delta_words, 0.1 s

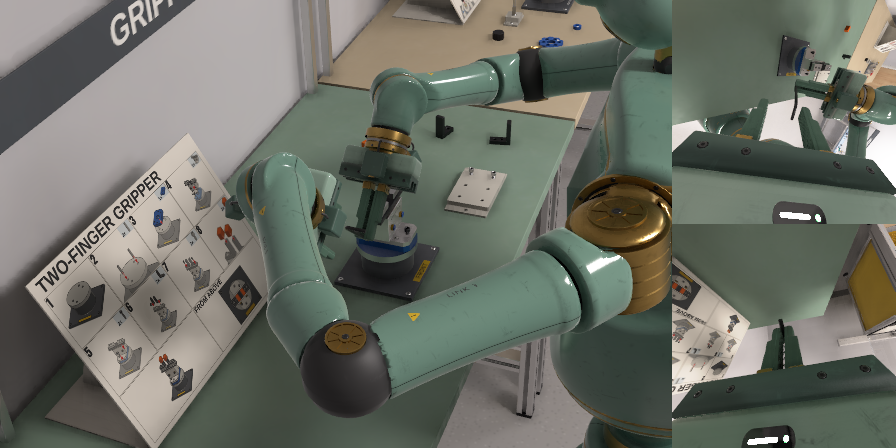R -5 872 1204, -28 72 -63, 92 2 -38, 4. L -52 796 1097, 26 75 60, 34 -66 68, 44. Base. Camera 1923, -3 58 81, 100 6 0

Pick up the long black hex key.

R up 3 tipnear 1 cw 1 tipright 1 close 4 L right 13 down 11 away 30 tipaway 3 ccw 2 tipright 2 B500500500
